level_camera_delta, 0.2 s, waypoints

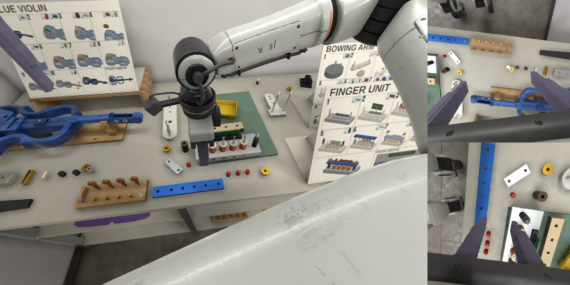R -30 391 256, 1 100 0, -13 0 99, 48. L -357 164 227, 0 100 0, -93 0 -37, 128. Base. Head -22 53. Camera 510, 0 80 60, 100 0 0

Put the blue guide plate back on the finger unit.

R471530466499501501500 L500500500 B500500500
